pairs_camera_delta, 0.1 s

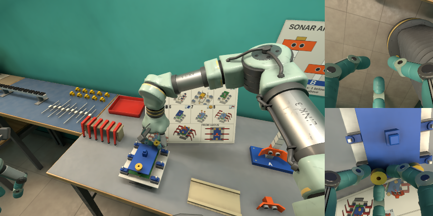R -23 133 618, 0 79 62, -55 -52 65, 28, tips 0 -22 147, 19 11 146, -19 11 147. L -355 201 357, 0 78 62, 88 -29 37, 30, tips 0 24 147, 20 -12 146, -20 -11 146. Base. Head -13 38. Camera 604, 0 -79 -62

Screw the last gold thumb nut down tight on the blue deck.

R: position x=+0 y=+1 z=+1 grip=-2 thumb thumb_x=+0 thumb_y=+2 thumb_z=+0 index index_x=-2 index_y=-1 index_z=+0 middle middle_x=+2 middle_y=-1 middle_z=+0 | L: grip=+1 thumb thumb_x=+0 thumb_y=+1 thumb_z=+0 index index_x=+1 index_y=-1 index_z=+0 middle middle_x=+0 middle_y=+0 middle_z=+0 | base forward=+0 left=+0 turn_left=+0.0 | head pan=-0.1 tilt=+0.0
